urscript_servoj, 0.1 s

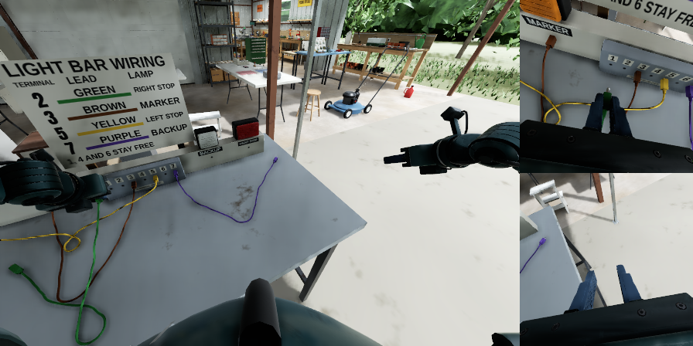R joints 114 84 -114 113 -109 44 29, 527 -391 177, 74 10 -67, 14 -99 1, 34. L joints -17 106 0 124 50 -57 -93, 445 449 109, 55 32 -77, 50 -87 -1, 12. Torso joints 383. Base. Head 0 40. Camera 115 0 471, 77 0 -64, 0 -100 0
servoj([1.9907, 1.4673, -1.9950, 1.9662, -1.9109, 0.7765, 0.5100]) # right
rq_move(177) # right
servoj([-0.2912, 1.8573, -0.0059, 2.1655, 0.8710, -1.0010, -1.6254]) # left
rq_move(228) # left
set_torso([0.383])
set_base([0.000, 0.000, 0.0000])
set_head([-0.0009, 0.6968])

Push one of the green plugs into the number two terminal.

servoj([1.9890, 1.4660, -1.9963, 1.9647, -1.9123, 0.7734, 0.5107]) # right
servoj([-0.5853, 1.9524, 0.1818, 2.0806, 0.8192, -0.8912, -1.5338]) # left
rq_move(255) # left
set_torso([0.384])
set_base([0.000, 0.000, -0.0001])
